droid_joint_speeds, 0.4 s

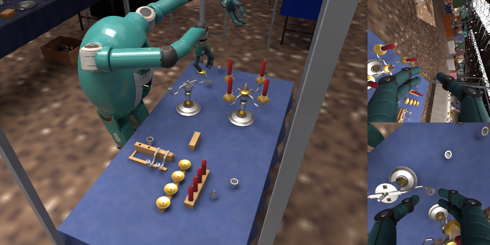R joints 102 4 -69 71 -94 88 -149, 384 201 992, 7 9 -99, 54 83 12, 36, tips 0 -27 146, 12 26 147, -12 26 147. L joints 78 87 -41 107 -84 46 -3, 558 234 1276, 75 -52 -42, 20 -43 88, 30, tips 0 24 145, 12 -23 147, -12 -23 146. Torso joints 487. Base. Camera 872 -1184 1883, -31 69 -66, 92 39 -2

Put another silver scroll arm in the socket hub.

[-0.08, 0.34, 0.02, 0.51, 0.02, 0.07, 0.62, 0.67, 0.000, -0.009, 0.002, 0.000, 0.008, 0.000, 0.000, 0.008, 0.000, 0.00, 0.00, 0.00, 0.00, 0.00, 0.00, 0.00, 0.76, 0.000, 0.000, 0.000, 0.000, 0.000, 0.000, 0.000, 0.000, 0.000, 0.000, 0.000, 0.000, 0.000]
